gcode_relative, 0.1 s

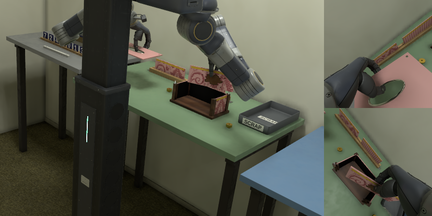R 441 -50 178, -14 -6 -99, 95 28 -15, 0, tips 15 41 124, 24 52 126, 6 53 124, -10 43 56, -22 41 51. L 450 383 173, 0 -1 -100, -100 0 0, 42, tips 15 -18 124, 24 -74 125, 6 -74 125, -10 -43 56, -22 -42 51. Base. Camera -1058 -1076 764, 70 60 -39, 68 -73 10

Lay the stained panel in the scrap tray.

T1 G91 G1 X13.4 Y-19.0 Z-0.8 A-1.1 B2.8 C6.2 S0.0
T2 G91 G1 X0.0 Y0.0 Z0.0 A0.0 B0.0 C0.0 S26.0
